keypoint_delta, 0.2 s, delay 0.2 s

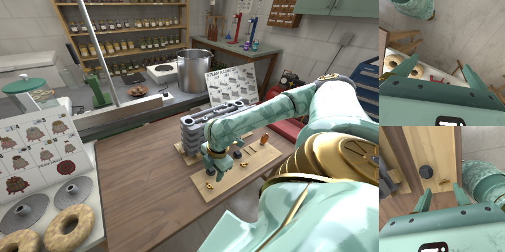R 90 492 308, 1 100 0, 56 0 -83, 52. L -435 290 -220, 1 100 0, -69 1 -73, 110. Base. Head -46 40. Camera 579, 0 65 76, 100 0 0

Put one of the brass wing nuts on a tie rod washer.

R493543489495501494505500502 L500500500 B500500500
